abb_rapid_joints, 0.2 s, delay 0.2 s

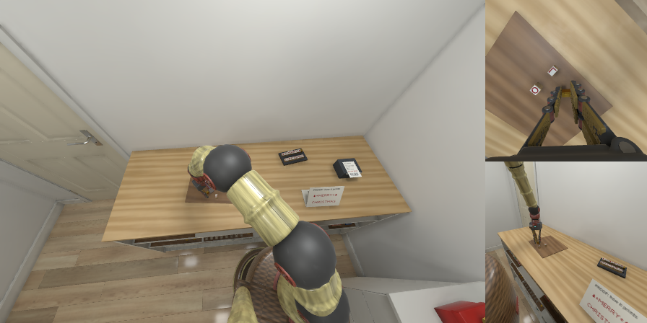R joints -57 34 36 77 0 33 -3, 363 519 904, 0 0 -100, -86 50 0, 19. Torso joints 355. Base. Camera 45 219 1832, 53 14 -84, 26 -96 0
MoveAbsJ [-57.3,33.8,36.2,77.0,0.1,32.8,-2.6], vmax, fine, tool0;
g_MoveTo 19.2;
Set_torso [355.0];
Set_base [0.0,0.0,0.0];

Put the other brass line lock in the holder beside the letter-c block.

MoveAbsJ [-52.4,29.4,36.4,80.4,0.1,33.6,-12.0], vmax, fine, tool0;
g_MoveTo 13.4;
Set_base [0.0,0.2,0.0];
